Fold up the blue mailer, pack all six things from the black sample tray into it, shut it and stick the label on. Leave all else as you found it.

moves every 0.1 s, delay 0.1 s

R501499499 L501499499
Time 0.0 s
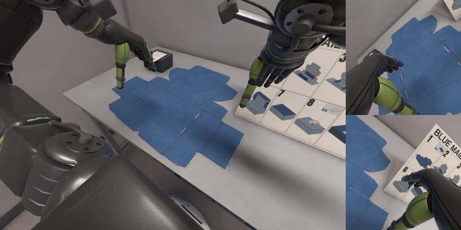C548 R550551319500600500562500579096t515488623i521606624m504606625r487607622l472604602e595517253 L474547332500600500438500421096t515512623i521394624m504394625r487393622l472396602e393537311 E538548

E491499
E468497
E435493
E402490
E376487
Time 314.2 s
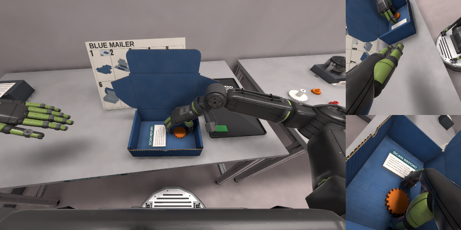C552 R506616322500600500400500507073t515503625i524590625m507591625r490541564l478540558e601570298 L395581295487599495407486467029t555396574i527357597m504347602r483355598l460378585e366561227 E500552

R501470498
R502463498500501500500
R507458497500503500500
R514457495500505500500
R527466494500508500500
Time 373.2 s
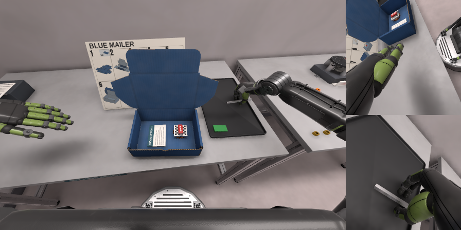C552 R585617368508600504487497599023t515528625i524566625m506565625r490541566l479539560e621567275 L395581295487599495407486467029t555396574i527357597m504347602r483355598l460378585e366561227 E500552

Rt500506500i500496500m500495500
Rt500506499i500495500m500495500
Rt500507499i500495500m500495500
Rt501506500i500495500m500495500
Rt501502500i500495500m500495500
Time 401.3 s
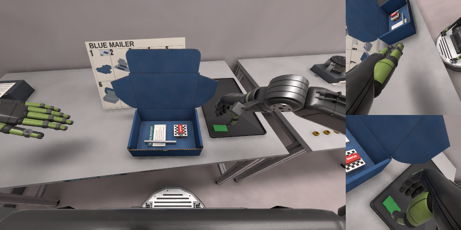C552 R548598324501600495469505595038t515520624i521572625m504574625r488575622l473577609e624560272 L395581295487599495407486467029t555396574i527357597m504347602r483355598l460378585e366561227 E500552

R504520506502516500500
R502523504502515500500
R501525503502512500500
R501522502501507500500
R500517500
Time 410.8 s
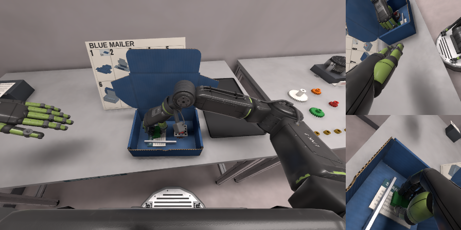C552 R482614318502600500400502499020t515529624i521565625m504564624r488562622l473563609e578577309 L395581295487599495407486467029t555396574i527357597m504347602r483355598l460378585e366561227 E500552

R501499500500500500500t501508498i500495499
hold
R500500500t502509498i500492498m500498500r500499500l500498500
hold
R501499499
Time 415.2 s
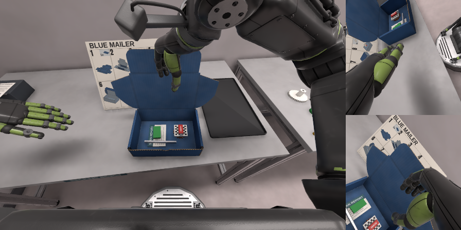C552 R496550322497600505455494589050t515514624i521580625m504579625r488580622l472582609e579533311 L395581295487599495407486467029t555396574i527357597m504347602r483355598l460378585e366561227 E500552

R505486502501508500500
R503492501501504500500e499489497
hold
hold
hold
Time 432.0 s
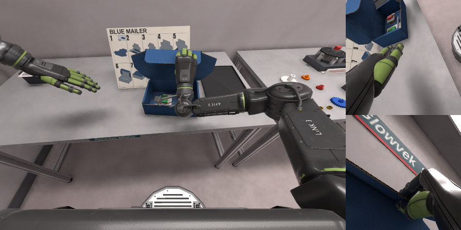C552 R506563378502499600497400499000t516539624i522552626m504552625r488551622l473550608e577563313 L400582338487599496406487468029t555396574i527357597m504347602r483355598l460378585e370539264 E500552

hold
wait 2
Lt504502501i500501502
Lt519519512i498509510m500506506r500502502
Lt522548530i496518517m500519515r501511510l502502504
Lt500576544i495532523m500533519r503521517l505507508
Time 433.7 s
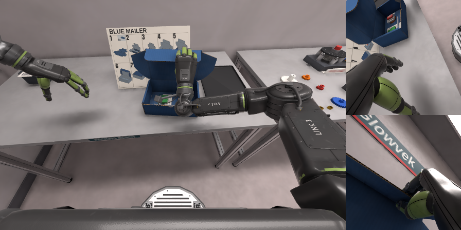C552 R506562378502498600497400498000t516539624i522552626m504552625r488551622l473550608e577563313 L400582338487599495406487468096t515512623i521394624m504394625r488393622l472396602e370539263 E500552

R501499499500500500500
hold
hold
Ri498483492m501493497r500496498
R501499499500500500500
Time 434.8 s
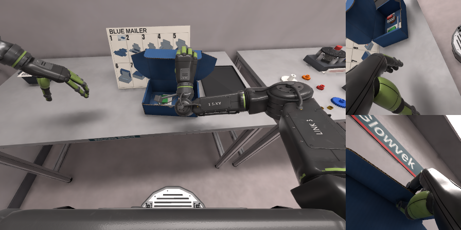C552 R506561378502497600496400497000t515539624i522552626m505552625r487551622l472551609e577562312 L401582338487599495406487468096t515509624i521396625m504395625r488395622l472396602e370539263 E500552

Rt499498500i496502500m500503500r500503500l499502500 Lt500488500i500512500m500512500r500511500
Rt500496500i498504500m500504500r500505500l498505500 Lt500489500i500512500m500512500r500511500l501506503
Rt500487500i499516498m500510499r500514500l499515500 Lt500494500i500513500m500512500r500511500l501512503
Rt500476501i500530497m500521500r500522500l501526500 Lt500494500i500505500m500506500r500511500
Ri501531494m500519500r501523499l502525500 Lt500496500i500504500m500505500r500505500l500507501
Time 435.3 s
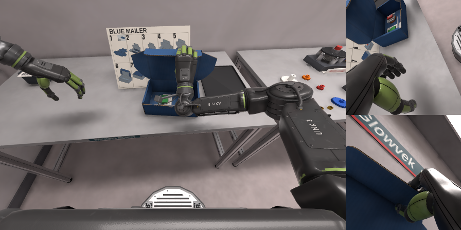C552 R506561377502497600496400497016t515530624i518561627m505561625r487562622l471562609e577562312 L401582338487599495406487468058t515490624i521417625m504416625r488414622l473412609e370539263 E500552

Ri503521497m500514500 Lt500495500i500503500m500501500r500503500l500503500
Ri502503501m500508500l502509499 Lt500501500i500501500m500501500l500500499
Ri502495503r500502500l501506499 Lt500494500i500504500m500503500l500501500
Rm499502500 Lt500501500i501500500m500502500
Rl500501500 Li500499500
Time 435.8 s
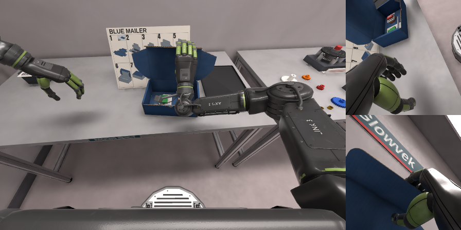C552 R506561377502497600496400497053t515513625i521582625m504580625r488581621l473588608e577562312 L400582338487599495406487468049t515484625i521421625m504420625r488419622l473417609e370539263 E500552

R501499499496500501500i500498500l499497501 L503497501500499499500t500502500i500499500
R500501500494500501500l499496501 L506494502499497498500
R500496501493501501500i500498500l499496501 L509491504498495497500
R501489502491503502500i500498500 L511488506498493496500
R502482498490503503500i500499500l500497500 L513486507497492495500
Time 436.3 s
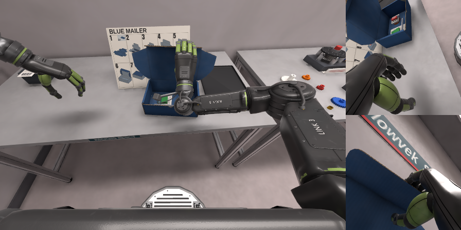C552 R506561378504507600498400507053t515513625i521580625m504580625r488581621l472584609e577562312 L403580339491599493408489463052t515486625i521420625m504420625r488419622l473418609e370538264 E500552

R502479492490503502500e502486501 L513485507497491494500
R502479482492502501500i500501500l500499500 L514486508497491494500
R501481472495501501500l500501500 L515486509497491494500
R502485473495499502500e505491499 L516486510497491495500
R504489481492498504500 L516487511498491495500
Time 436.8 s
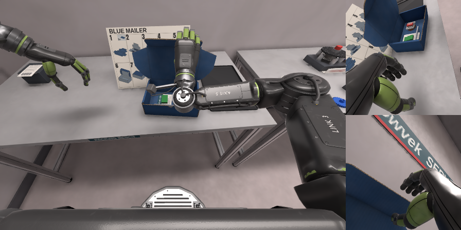C552 R507551370506522597502402522053t515513625i521580625m504580625r488581621l472582609e579556312 L411572344504599486414497449052t515486625i521420625m504420625r488419622l473418609e372536268 E500552

R507491489489498506500 L515488511498491494500
R510494495487498507500 L514489511497491494500
R514495497487498508500 L513490512497491494500e505493508
R517495496487498508500 L513490512497491494500
R520496496487497508500 L513490512497491494500
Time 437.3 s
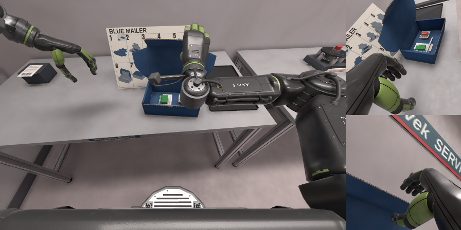C552 R511549365498543590512411543053t515513625i521580625m504580625r488581621l472583609e585554310 L419567351518597483424502435052t515486625i521420625m504420625r488419622l473418609e375534273 E500552

R522497497487497508500 L514490511498491494500
R524496499487498508500 L513490512498491494500
R525497499487498508500e525494485 L512491513497491494500
R525497500487497508500 L513492513497491494500
R524496500487497508500 L515493513497491495500
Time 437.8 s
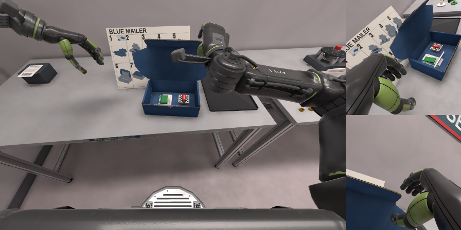C552 R523549364486563576522427565053t515513625i521580625m504580625r488581621l472583609e598552303 L426562358532593481437506422052t515486625i521420625m504420625r488419622l473418609e378532277 E500552

R523496501487497508500 L514494513497491495500
R523497502487497508500 L513495513497490494500
R521497503487496508500 L512495514498490494500e506496507
R519498504489495508500 L511496515498491494500
R521499507490494509500 L510497517497491494500
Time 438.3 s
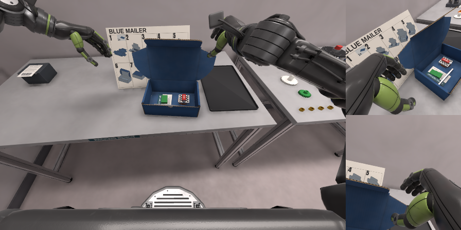C552 R533548365471577557526449582053t515513625i521580625m504580625r488581621l472583609e609550294 L433559366545588483453507412052t515486625i521420625m504420625r488419622l473418609e381530281 E500552

R522501510489493509500 L509498519497491494500
R523502513489493509500 L509497522498491494500
R523502516490493509500 L508497523498491494500
R523503518491492509500e507499493 L509497523497491494500
R521504519491492510500 L510497522497491494500
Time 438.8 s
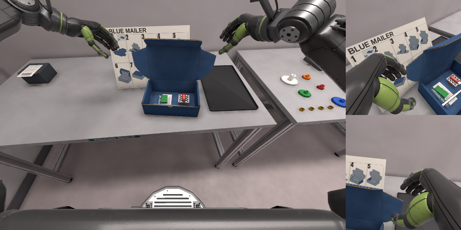C552 R544549372451580536521471593053t515513625i521580625m504580625r488581621l472583609e616551286 L438558379557581487469507405052t515486625i521420625m504420625r488419622l473418609e386530288 E500552

R519505518490493510500 L512497520497491495500
R516506518490493509500 L512498518497490495500
R512506517490493509500 L511498514498490494500
R508507514490493509500 L510498510498491494500
R499510510493494507500 L511501505498493495500
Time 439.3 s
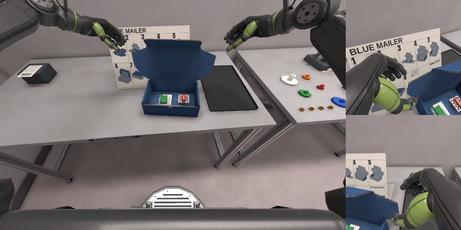C552 R552553381434574513511492599053t515513625i521580625m504580625r488581621l472583609e614552288 L444557389567573493487503401052t515486625i521420625m504420625r488419622l473418609e392531294 E500552

R490516506496497504500 L514504500499495497500
R486516502 L513506499
R486513500 L511507499500499499500
R491508499500500500500 L507505499
R496502499
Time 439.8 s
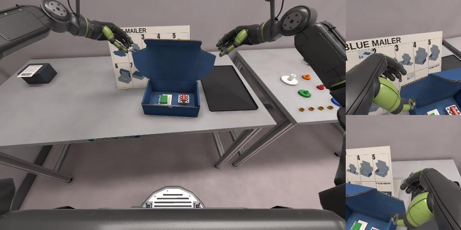C552 R547561384429570506507498600053t515513625i521580625m504580625r488581621l472583609e610556292 L451560390571570496493502400052t515486625i521420625m504420625r488419622l473418609e393531295 E500552

hold
L500499499
hold
hold
R500499499
R499499499 L499499498
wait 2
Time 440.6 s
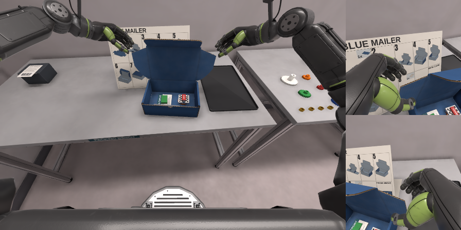C552 R547561384429570506507499600053t515513625i521580625m504580625r488581621l472583609e610556292 L451561390571570496493502400052t515486625i521420625m504420625r488419622l473418609e393531295 E500552

hold
R498501503499500500500 L501501502498500501500
R496503507497499500500 L504503506496501501500
R494506511494499500500 L508506509495501500500
R491509513493499500500 L511509510494501500500e520511518
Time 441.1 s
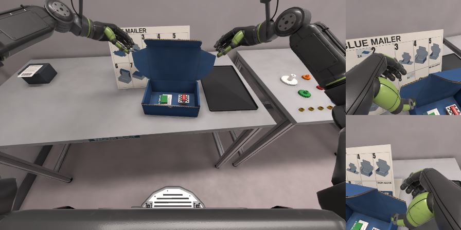C552 R545562386429571503506502600053t515513625i521580625m504580625r488581621l472583609e606556296 L452562392570571493492498400052t515486625i521420625m504420625r488419622l473418609e397532299 E500552

R487511510494499500500 L513512507494501501500
R486513505495500500500 L515515503495500500500
R486513501 L514513499497500500500
R487512499 L512512497
R490509498e498502501 L510509497
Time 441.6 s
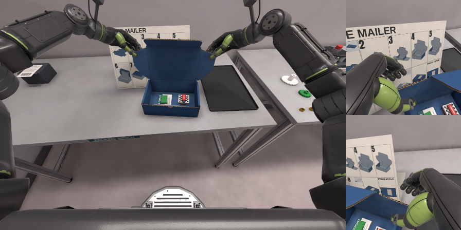C552 R539568390429570496505511599053t515513625i521580625m504580625r488581621l472583609e601557300 L459569395570570486491489401052t515486625i521420625m504420625r488419622l473418609e403536303 E500552

R493506498 L507507497
L504503498
R499500499
hold
hold
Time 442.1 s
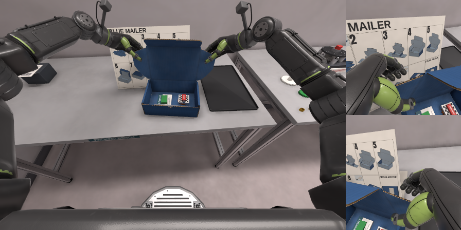C552 R536572390429570496505511599053t515513625i521580625m504580625r488581621l472583609e601557300 L462572394570570486491489401052t515486625i521420625m504420625r488419622l473418609e403537304 E500552

Rt500505499i500495500m500495500r500495500l500495500 Lt500495500i500505500m500505500r500505500l500504500
hold
Rt500505500i500495500m500495500r500495500l500495500 Lt500495500i500505500m500505500r500505500
Rt500504500i500495500m500495500r500495500l500495500 Lt500496500i500505500m500505500r500505500l500504500
Rm500495500r500495500l500495500 Lt500496500i500505500m500505500r500506500
Rt500504500i500496500m500495500r500495500l500495500 Lt500496500i500505500m500505500r500506500l500504500
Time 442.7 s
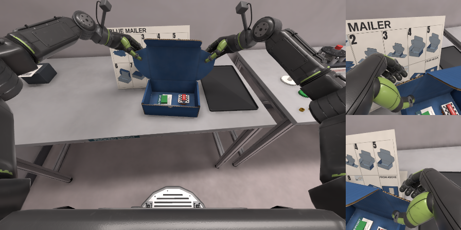C552 R536572390429570496505511599039t515519624i521573625m504573625r488574622l472575609e601557300 L462572394570570486491489401038t515480625i521427625m504427625r488426622l473423609e403537304 E500552

Rt500504500i500496500m500495500r500495500l500495500 Lt500495500i500505500m500505500r500506500l500504500
Rt500504500i500496500m500495500r500495500l500495500 Lt500495500i500505500m500505500r500506500l500504500
Rt500504500i500496500m500495500r500495500l500495500 Lt500495500i500505500m500505500r500506500l500504500
Rt500504500i500496500m500495500r500495500l500495500 Lt500495500i500505500m500505500r500506500l500504500
Rt500504500i500496500m500495500r500495500l500495500 Lt499495500i500505500m500505500r500506500l500505500
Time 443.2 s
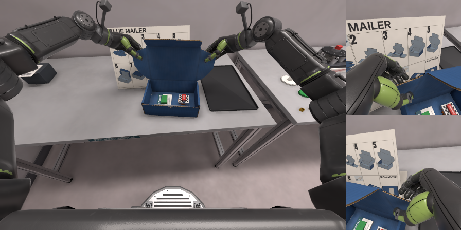C552 R536572390429570496505511599027t515524624i521567625m504565625r488566622l472568609e601557300 L462572394570570486491489401024t516474625i521435626m504435625r488436622l472429609e403537304 E500552

Rt500504500i500496500m500495500r500495500l500495500 Lt499495500i500506500m500505500r500506500l500505500
Rt500504500i500496500m500495500r500495500l500495500 Lt500495500i500506500m500505500r500506500l500506500
Rt500504500i500495500m500495500r500495500l500495500 Lt500495500i500506500m500505500r500506500l500506500
Rt500505500i500495500m500495500r500495500l500495500 Lt500494500i500506500m500505500r500506500l500506500
Rt500505500i500495500m500495500r500495500l500495500 Lt500494500i500506500m500505500r500505499l500506500
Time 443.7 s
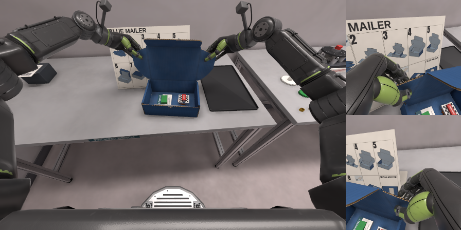C552 R536572390429570496505511599014t515530624i521561625m504557625r488558622l472560609e601557300 L462572394570570486491489401008t515466625i521444626m504443626r488445622l472438610e403537304 E500552

Rt500505500i500495500m500495500r500495500l500494500 Lt500494500i500505500m500506500l500506500
Rt500505500i500495500m500495500r500495500 Lt500498499i500502499m500501499r500501499l500509500
Rt500505500i500495500 Lt501491497i499505498m500501499r500501499
Rt500501500i500496500m500499500r500497500l500498500 Lt502484494i499508496m500502498r500502499
Rt500508497i500497498m501498498r500496500l500497500 Lt502479491i499509495m500504498
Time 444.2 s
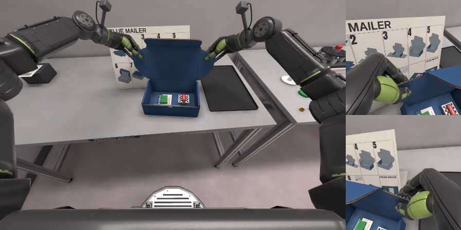C552 R536572390429570496505511599002t515536625i521553626m504552626r487552622l472553609e601557300 L462572394570570486491489401000t515463625i521449626m504447625r488448621l472449610e403537304 E500552

Rt501515494i500495497m501496497r500497499
Rt502520492i499493496m501495497r501496498 Lt502478491i499511495m500505498l501502499
Rr501496498 Lt502480493i499513495r501502499
Ri499492497m500494498l500499500 Lt502481493
Rr500497498
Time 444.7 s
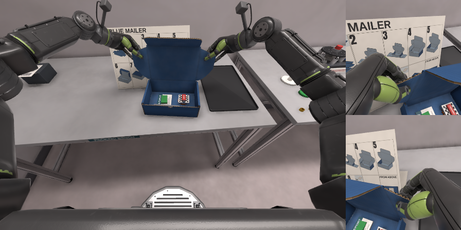C552 R536572390429570496505511599000t516538624i520552624m505551625r488550622l472550609e601557300 L462572394570570486491489401000t515461624i520448626m504448625r488448621l472450609e403537304 E500552

hold
Rm500494497
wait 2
R500499498500503500500 L500499498500498500500l499500500
R500499497499506500500 L500499497500495500500
R499500495499509500500 L499499496499491501500
R499500495499511499500 L499499495499488501500
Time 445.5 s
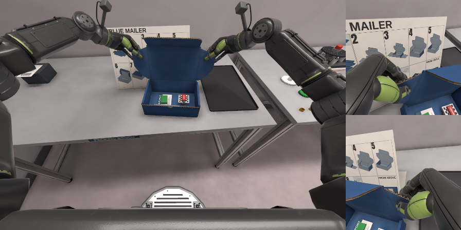C552 R536572389429570499509511599000t516538624i520551624m504551625r487550621l472550609e602557299 L462572394570570489495489401000t515461624i521448626m504448625r488448621l471450609e402536303 E500552

R499500495498513499500 L500499494499486501500
R498500495498514499500 L500499494499486501500
R498500494499514499500 L500499494499486502500
R498500493499514499500 L501499494499485502500
R498500493498514499500 L502500494499485501500r500501499l501502500e508476494
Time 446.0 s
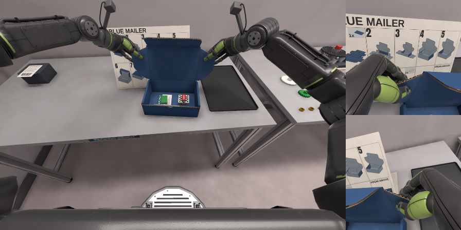C552 R536572388432571514532512594000t515538624i520551624m504551625r487551621l472550610e604556297 L462572393570572505519488403000t515461624i521449626m504448625r488448621l471449609e399525298 E500552

R498500494498515499500 L502500494499485500500e509479496
R497501494499515499500 L502499494498485500500e513478496
R497501494499514500500t501518493i500494497l500498499 L503499493498485500500e515480497
R497501494499514501500 L503500493499485500500e512485498
R496501495499514500500 L503500494499485500500e510490500
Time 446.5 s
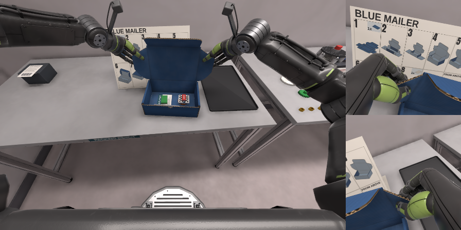C552 R535572386439573531556513582000t515538624i520550624m504551625r487551621l472550610e604554298 L463572391565573522545487412000t515461625i521449626m504448625r488448621l472449610e405512295 E500552

R496501495498514500500 L503500495499485499500e507496502
R496501495498513500500i500495498r501497499l501499500 L503500495499486499500e503501503
R496501496499510500500 L503500495499489499500
R496501496499507501500 L502500496499492499500e502503503
R497501497499504501500
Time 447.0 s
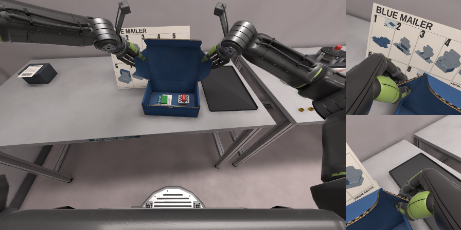C552 R534572384447573544574513566000t515537624i521550624m504551625r487551621l472550609e600553302 L464572389558573537565486425000t515461625i520449626m504448625r488448621l472450610e408509295 E500552

hold
hold
hold
hold
R498501499499502501500 L501500498500498499500e500503502
R497501498499504501500 L502500497499496499500e500505503
